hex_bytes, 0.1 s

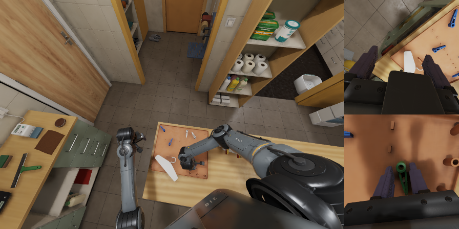R 180 1016 26, 38 92 6, 18 0 -98, 33. L -232 776 144, 0 100 0, 86 0 51, 94. Base. Camera 1043, 0 91 41, 100 0 0

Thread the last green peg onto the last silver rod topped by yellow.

8017F5804800800800E84800800800800800800000800800800
